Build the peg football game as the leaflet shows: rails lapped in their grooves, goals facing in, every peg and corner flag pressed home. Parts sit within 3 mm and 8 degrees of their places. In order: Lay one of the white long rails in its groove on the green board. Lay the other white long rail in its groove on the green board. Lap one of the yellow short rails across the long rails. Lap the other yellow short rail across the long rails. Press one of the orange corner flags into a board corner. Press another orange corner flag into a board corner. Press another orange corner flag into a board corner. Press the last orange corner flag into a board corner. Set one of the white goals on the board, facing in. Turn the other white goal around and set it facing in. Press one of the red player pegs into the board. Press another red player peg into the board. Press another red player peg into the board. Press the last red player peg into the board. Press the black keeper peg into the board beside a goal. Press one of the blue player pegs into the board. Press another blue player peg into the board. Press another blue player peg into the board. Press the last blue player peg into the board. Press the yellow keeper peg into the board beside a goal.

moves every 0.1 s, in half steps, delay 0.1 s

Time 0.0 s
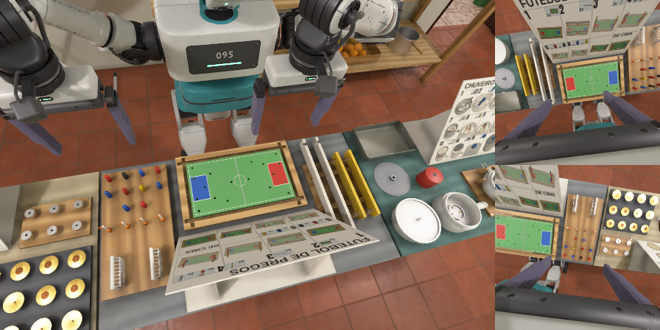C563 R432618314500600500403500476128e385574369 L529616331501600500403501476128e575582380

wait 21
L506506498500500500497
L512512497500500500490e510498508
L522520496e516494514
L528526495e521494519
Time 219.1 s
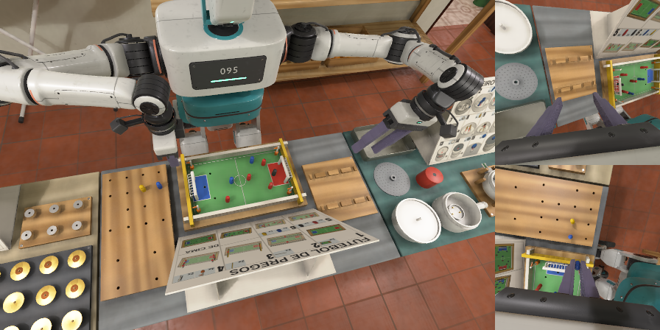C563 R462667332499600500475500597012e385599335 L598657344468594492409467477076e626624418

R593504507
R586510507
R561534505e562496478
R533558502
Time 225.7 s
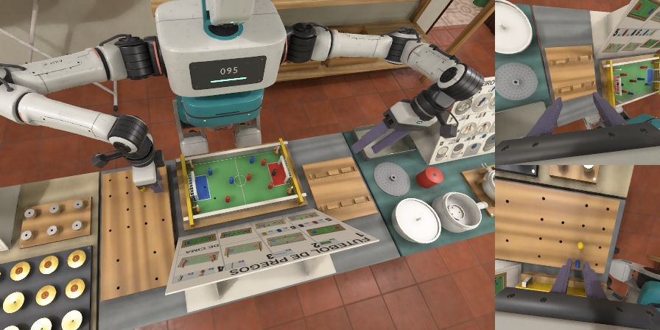C563 R446684321500600500475500597028e374612340 L598657344468594491409467477076e626624418

R500512500
hold
hold
hold
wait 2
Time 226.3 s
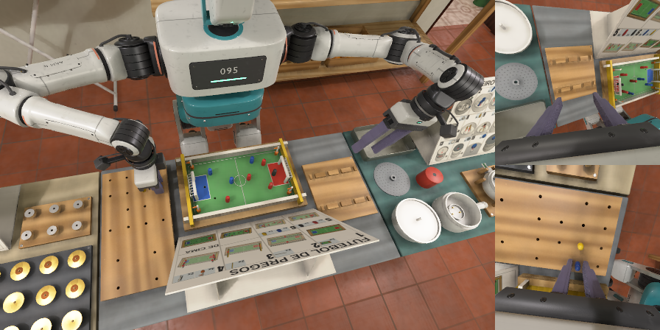C563 R446687321500600500476500597025e374613340 L598657344468594492409467477076e626624418

R501500502500500500475
hold
hold
hold
hold
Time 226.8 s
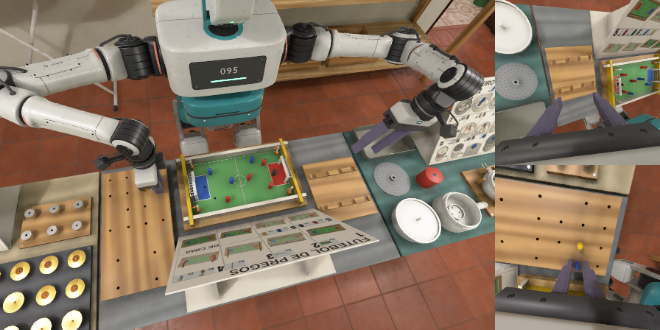C563 R447687321500600500476500597025e374613340 L598657344468594492409467477076e626624418

hold
hold
hold
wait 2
R500490500
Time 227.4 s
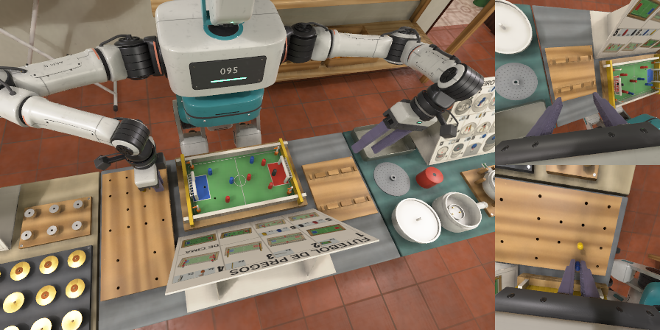C563 R447687321500600500476500597012e374613340 L598657344468594492409467477076e626624418

R500478500
R500464500
R502450499
R502436499
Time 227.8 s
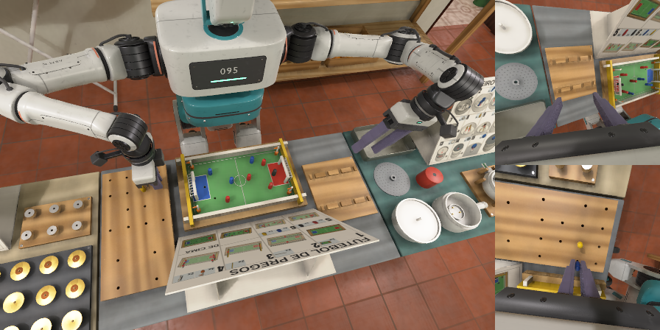C563 R447679321500600500476500597012e374611340 L598657344468594492409467477076e626624418

R510428497e513464501
R537442492
R569466488
R587486486
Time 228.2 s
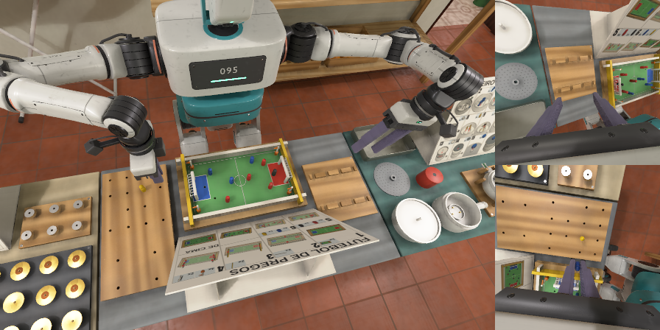C563 R452668320500600500476500597012e378605339 L598657344468594491409467477076e626624418

R594496486
R594500486
R593502484e584476466
R591504485
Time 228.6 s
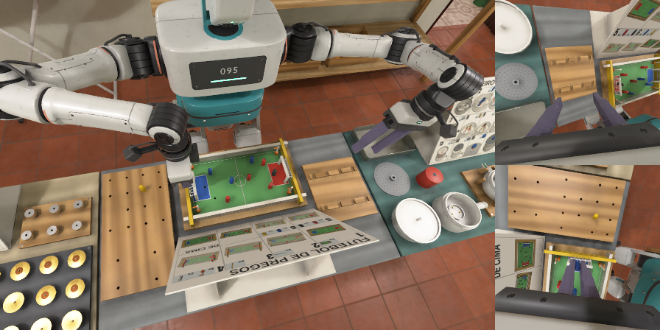C563 R472667316499600500476499597012e396598328 L598657344468594492409467477076e626624418

R585508486
R562534490
R535558493
R514562496
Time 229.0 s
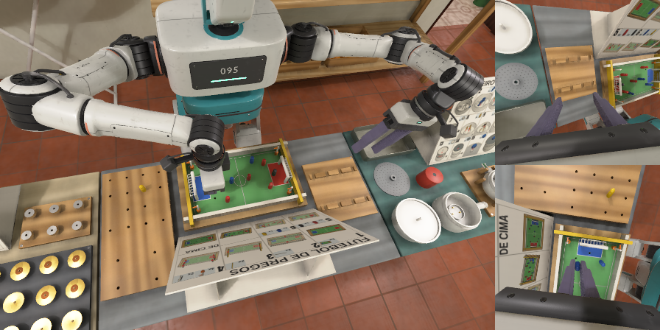C563 R488672314499600500476500597012e414596322 L598657344468594492409467477076e626624418

R502552499
R500536500
R498524501
hold
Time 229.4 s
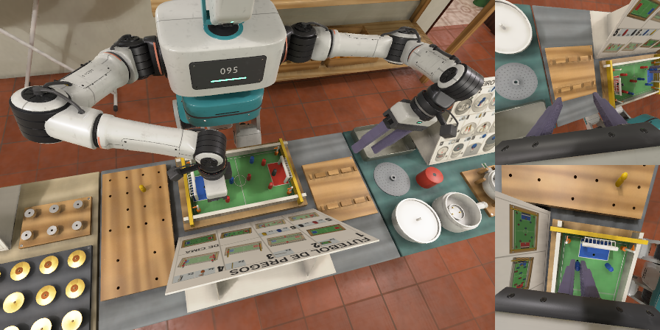C563 R489682313500600500476500597012e415602319 L598657344468594492409467477076e626624418

hold
R500500500
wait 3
R501502498
R501504498
R500504500
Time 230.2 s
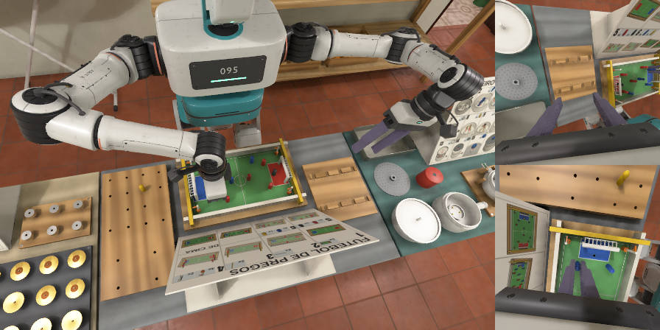C563 R489683313500600500476500597012e416602319 L598657344468594492409467477076e626624418

R500506500
R500506500
R500506500
R501506498
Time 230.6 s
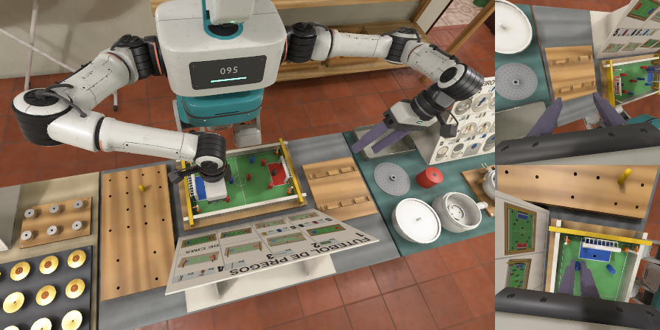C563 R489684313500600500476500597012e416603319 L598657344468594491409467477076e626624418

R501506498
hold
hold
R501506498
R501508498
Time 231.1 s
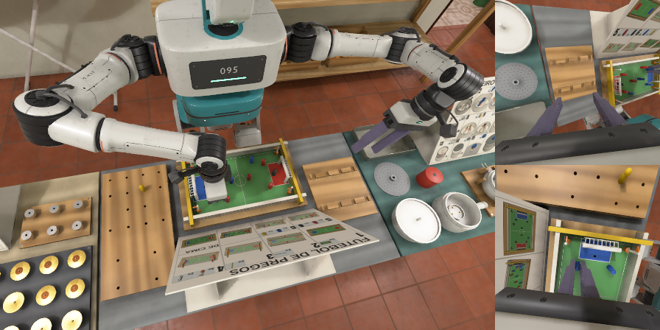C563 R489684313499600500476500597012e416603318 L598657344468594491409467477076e626624418

R501510498
R501510498
R502510499
R502512499
hold
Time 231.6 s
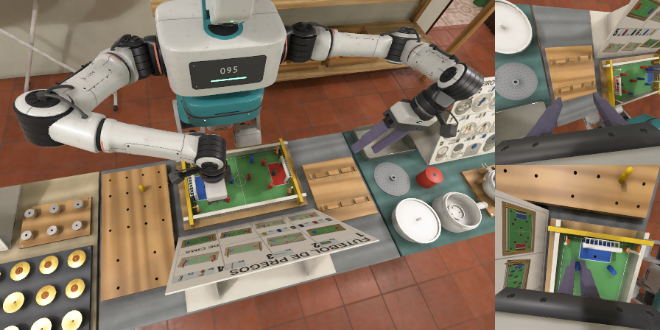C563 R489685313499600500476500597012e416603318 L598657344468594491409467477076e626624419

R502512499
hold
R502510499
R502512499
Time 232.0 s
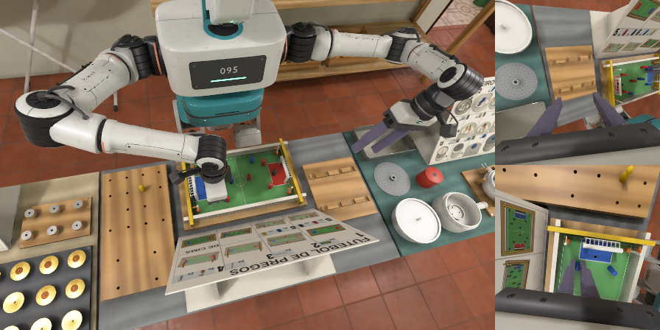C563 R489686313499600500476500597012e416604318 L598657344468594491409467477076e626624419

hold
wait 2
R500502500500500500514
R502502499500500500508
hold
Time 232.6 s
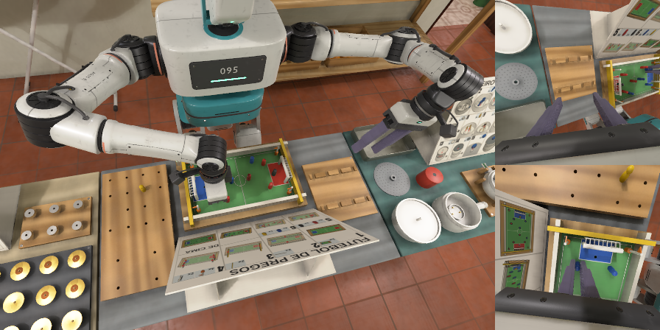C563 R489686313499600500476500597012e416604318 L598657344468594492409467477076e626624419

hold
hold
hold
hold
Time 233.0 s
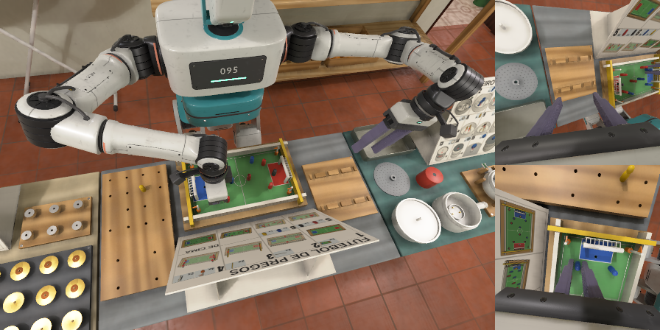C563 R489686313499600500476500597020e416604318 L598657344468594491409467477076e626624418

hold
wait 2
R498490499
R498480499
R500466500
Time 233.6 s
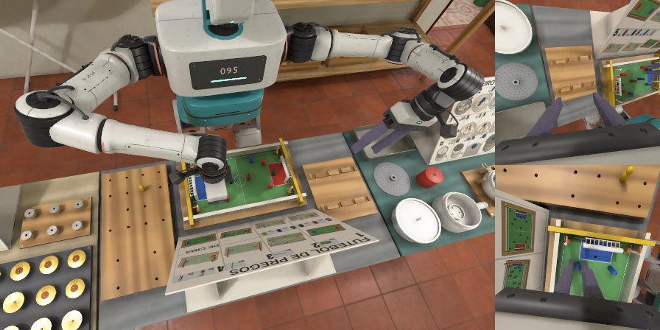C563 R489684313499600500476500597020e416603318 L598657344468594492409467477076e626624418

R498452501
R488440501
R474440503500500500504
R446462506
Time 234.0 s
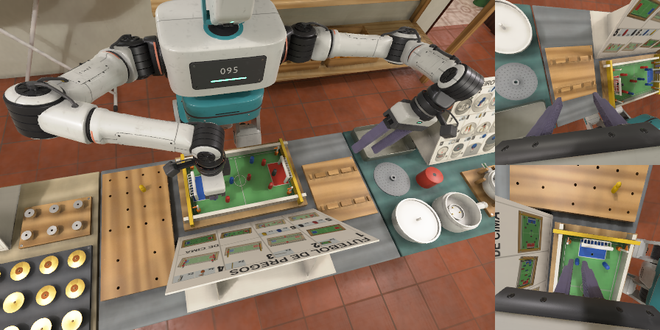C563 R487674313500600500476500597020e414600320 L598657344468594492409467477076e626624418

R421486508
R411500507e413510531
R411502507
R411500507
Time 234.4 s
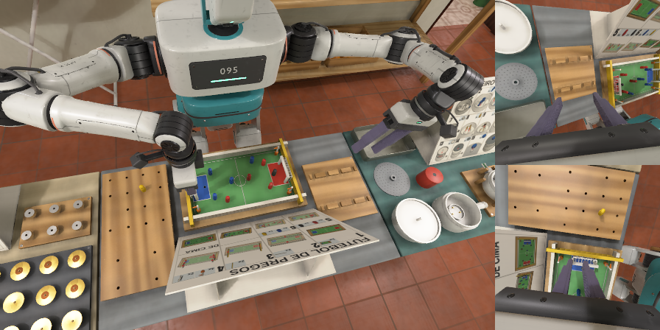C563 R470671315500600499476501597024e399600326 L598657344468594491409467477076e626624419

R411500507502498501500
R410502505
R410504505500500500504e426530556
R409504507
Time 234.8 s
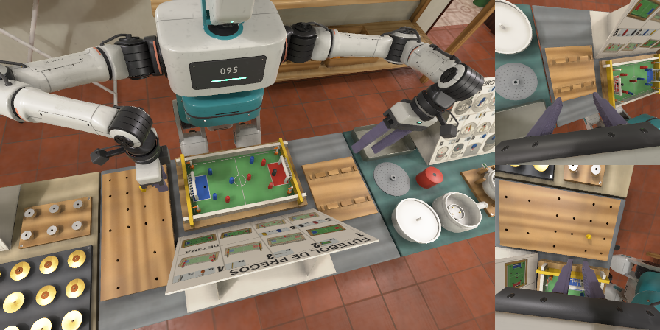C563 R451671317501600500475500597024e381606336 L598657344468594491409467477076e626624419

R413508508
R441534503
R471560499501500502497
R491562498
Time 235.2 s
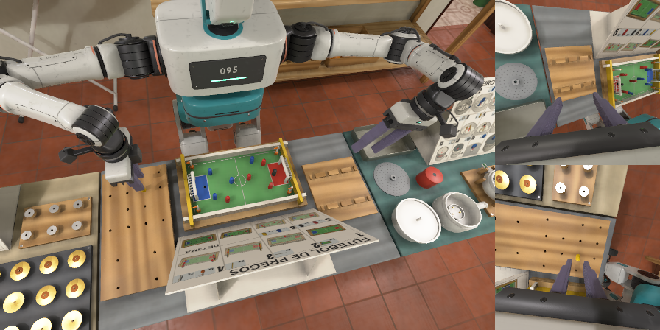C563 R435676318501600500476501597028e367615348 L598657344468594491409467477076e626624419

R498550501501500502500
R500534500501500502507
R502522499
hold
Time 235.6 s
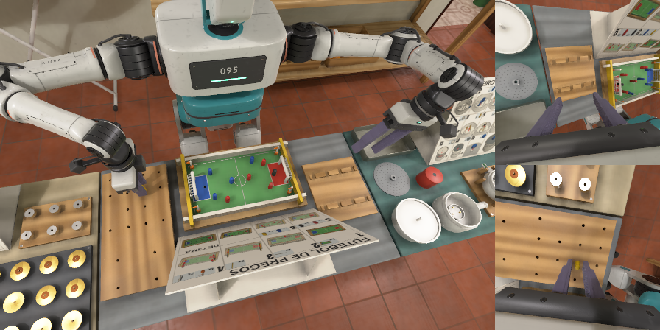C563 R435686318500600500475500597025e366618348 L598657344468594492409467477076e626624419

hold
hold
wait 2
R500502500500500500475
hold
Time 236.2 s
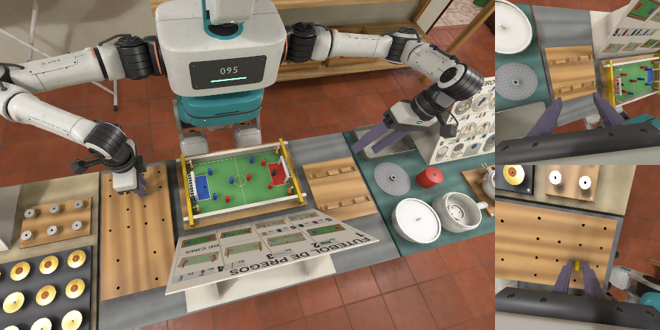C563 R435687318500600500475500597025e367619348 L598657344468594492409467477076e626624419

R500500500
hold
hold
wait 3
R500490500
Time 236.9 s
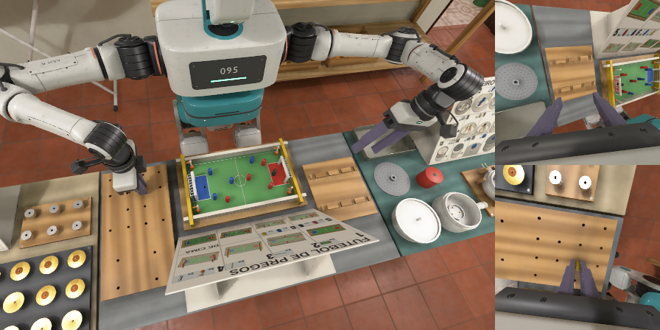C563 R435687318500600500475500597012e367619348 L598657344468594492409467477076e626624419

R500480500
R500464500
R499450498e502480501
R502432499
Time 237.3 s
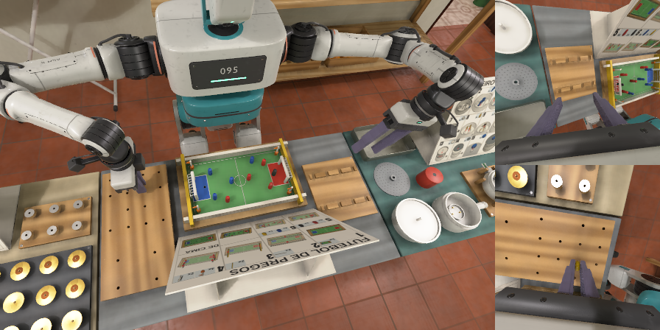C563 R435682318500600500475500597012e367618348 L598657344468594492409467477076e626624419

R511426501
R543444505
R577470509
R594490511e567450446
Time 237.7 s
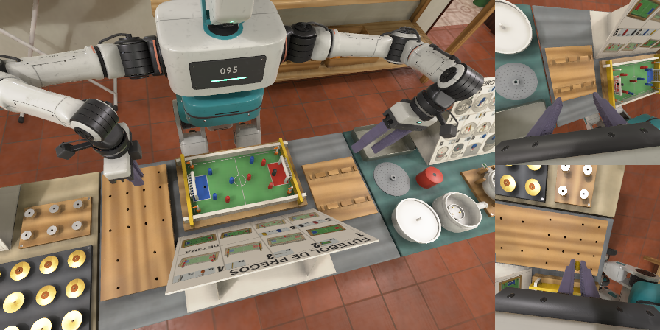C563 R441667318500600500476500597012e374608342 L598657344468594492409467477076e626624418

R596500510
R596500510
R596500512
R598502510e585468460
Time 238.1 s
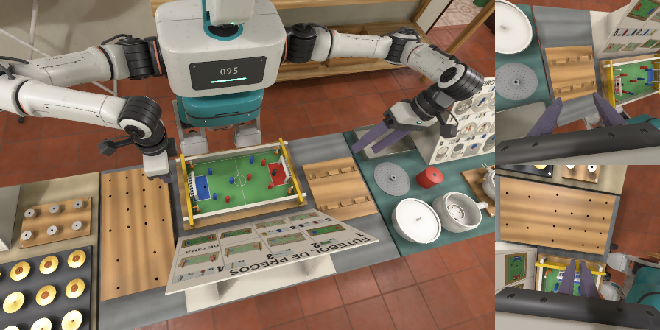C563 R459667320499600500475499597012e386601333 L598657344468594491409467477076e626625418

R593508509
R568534507
R540558504
R517562502
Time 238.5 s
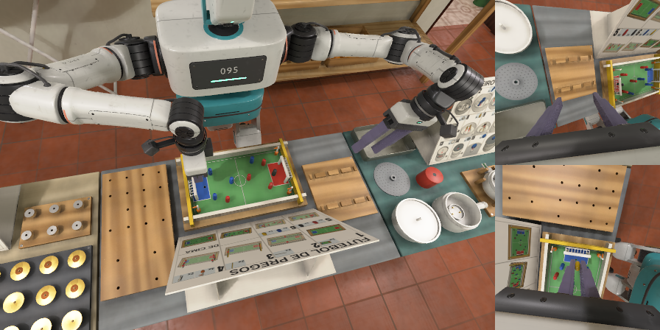C563 R479672322499600500475499597012e406598323 L598657344468594492409467477076e626624418

R504552501
R499538498
R499524498e499504498
R498512501
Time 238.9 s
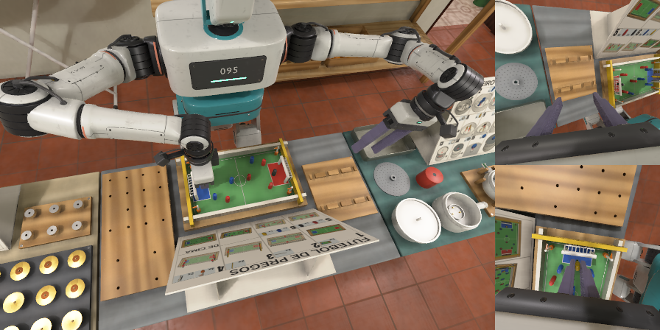C563 R481681322500600500475500597012e407601322 L598657344468594492409467477076e626624418

hold
hold
hold
R501500498
hold
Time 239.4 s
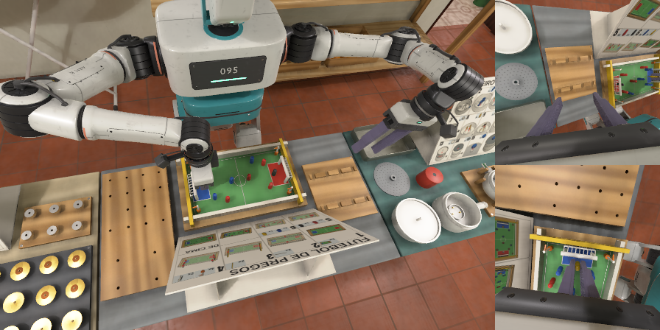C563 R480683322500600500475500597012e407601322 L598657344468594491409467477076e626624418

R502502499
R500504500
R500504500
R500504500
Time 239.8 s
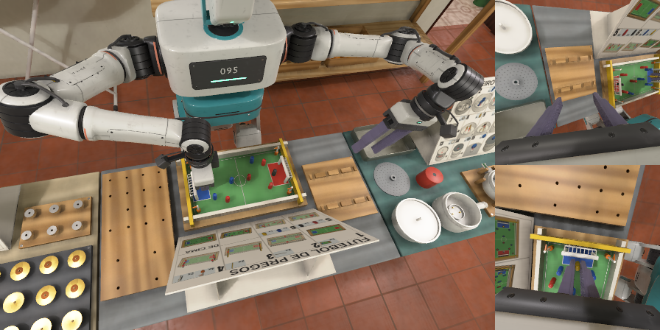C563 R481683322500600500475500597012e407601322 L598657344468594491409467477076e626624418

R500504500
R500504500
R499504498
hold
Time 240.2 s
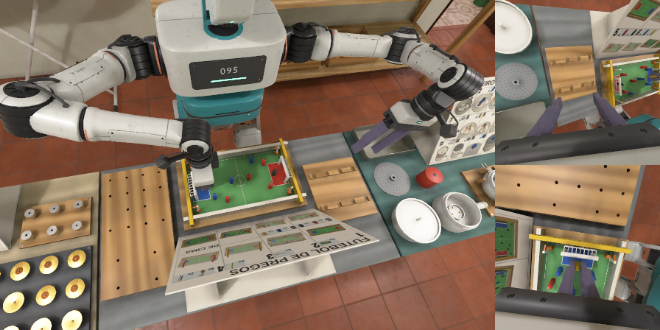C563 R481684322500600500475499597012e407602321 L598657344468594491409467477076e626624418

hold
R499504498
R499508498
R499510498
R499510498
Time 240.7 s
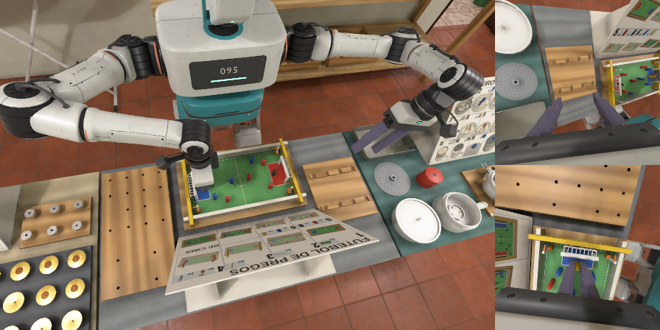C563 R481684322500600501475499597012e407602321 L598657344468594491409467477076e626624418

R499510498
R499510498
R499510498
R499512498
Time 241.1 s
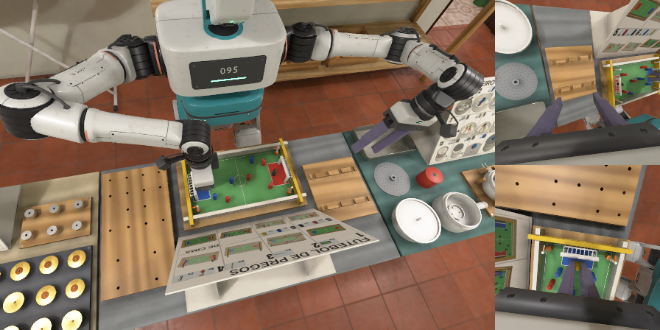C563 R481685322500600500475500597012e407602321 L598657344468594491409467477076e626624418

hold
hold
R499508498
R499510498
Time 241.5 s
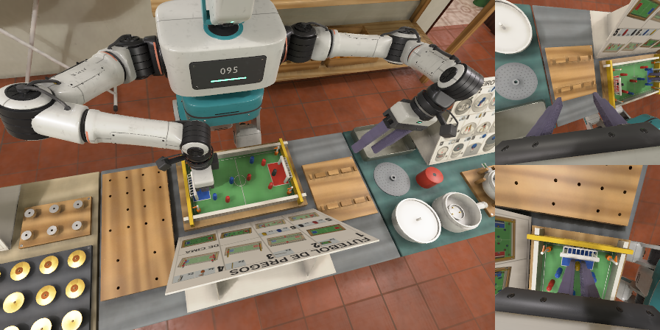C563 R481686322500600501475500597012e407603321 L598657344468594491409467477076e626624418

R499510498
hold
hold
R499500498500500500514
R499500498500500500508
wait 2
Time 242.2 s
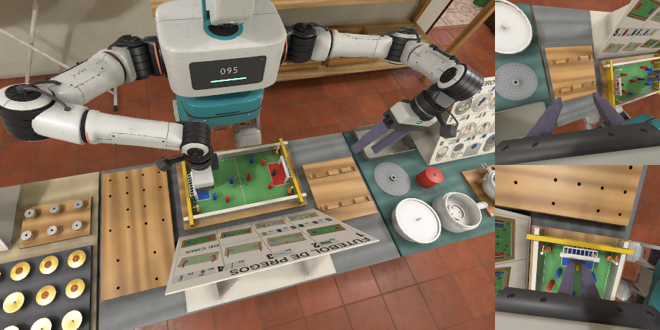C563 R481686322500600501475499597012e407603321 L598657344468594491409467477076e626624418

hold
hold
hold
hold
hold
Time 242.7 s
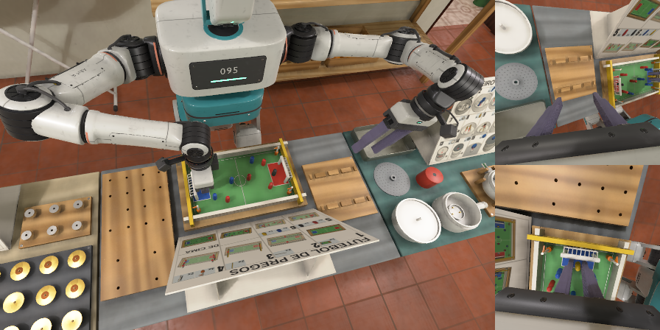C563 R480686322500600500475500597020e407603321 L598657344468594491409467477076e626624418

hold
R500492500
R500482500
R500470500
R500458500
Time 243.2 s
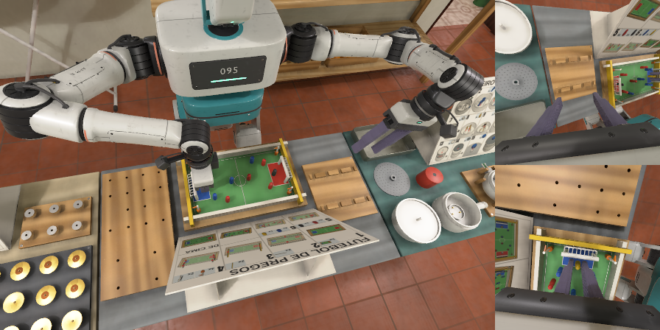C563 R480683322500600500475500597020e407602321 L598657344468594492409467477076e626624418

R501444502
R500434500500498500509
R497434497500490500500
R492438494500480500520
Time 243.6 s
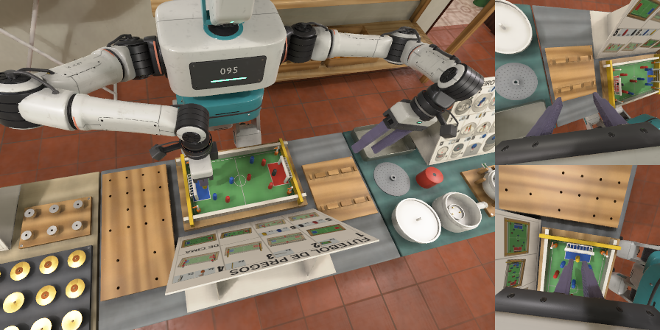C563 R480670322500600500474500597020e406598324 L598657344468594492409467477076e626624418

R490452492500472500500e490486511
R489466490500466500512
R489474490501466502500
R489478490501466502511
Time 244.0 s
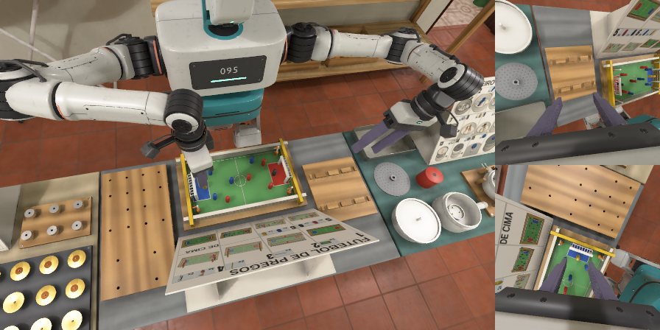C563 R478660320500600500451500587052e403595326 L598657344468594491409467477076e626624418

R489478490500466500500
R489478490500466500512
R489478490498466501500
R489478490498466501511
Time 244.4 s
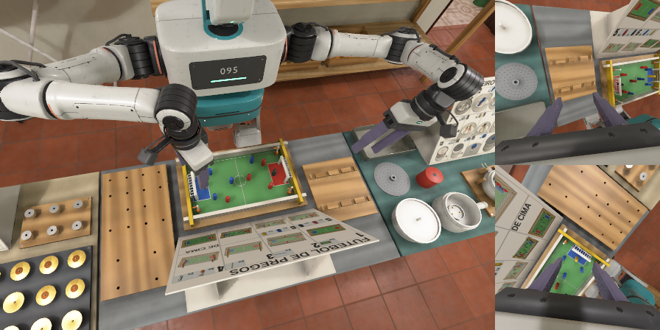C563 R476656318500600500432500573075e402596326 L598657344468594492409467477076e626624418

R489478490500466500500e493498504
R487478491500466500512
R489478490500466500500
R489478490501466502511
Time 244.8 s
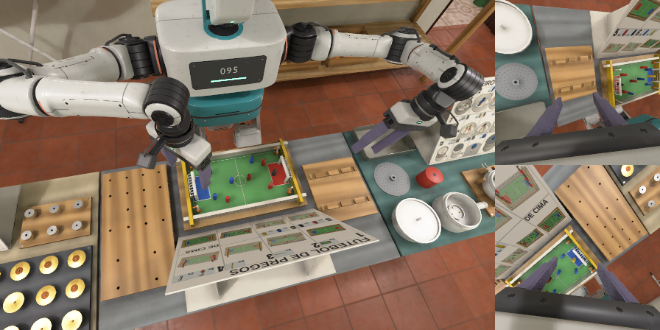C563 R473651316501600500415501553098e400596327 L598657344468594491409467477076e626624418

R489476490501468502500
R489478490500468500510
R489478490500468500500
R490480492500470500506
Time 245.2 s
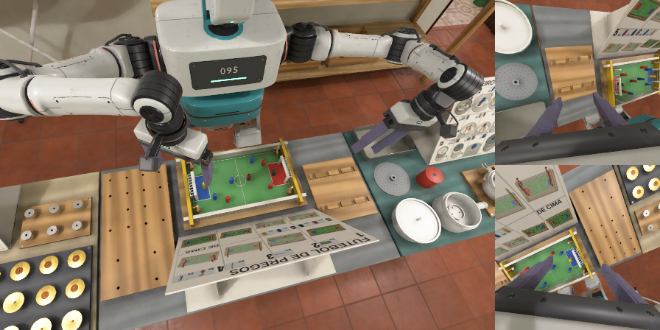C563 R471646313500600500405500530119e399597327 L598657344468594491409467477076e626624418

R492484494498476501500
R494488493498482501503e499494504
R497490495500486500500
R498494499500492500500
